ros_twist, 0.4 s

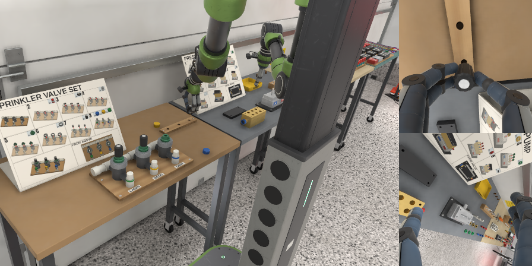R 389 -487 261, 53 -46 -71, 53 -47 70, 126, tips 0 -75 146, 12 74 147, -12 74 147. L 529 -193 75, 1 0 -100, 98 -19 1, 21, tips 0 19 145, 12 -19 146, -12 -19 146. Camera -433 893 792, 55 -67 -50, -73 -67 11

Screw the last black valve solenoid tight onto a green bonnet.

right_twist: {linear: {x: 0.000, y: 0.001, z: -0.001}, angular: {x: 0.00, y: 0.00, z: 0.00}}
right_gripper: {position: 0.126}
right_thumb: {thumb_x: 0.000, thumb_y: 0.000, thumb_z: 0.000}
right_index: {index_x: 0.000, index_y: 0.000, index_z: 0.000}
right_middle: {middle_x: 0.000, middle_y: 0.000, middle_z: 0.000}
left_twist: {linear: {x: -0.027, y: 0.057, z: 0.056}, angular: {x: -0.01, y: 0.01, z: 0.33}}
left_gripper: {position: 0.006}
left_thumb: {thumb_x: 0.000, thumb_y: 0.000, thumb_z: 0.000}
left_index: {index_x: 0.000, index_y: 0.000, index_z: 0.000}
left_middle: {middle_x: 0.000, middle_y: 0.000, middle_z: 0.000}
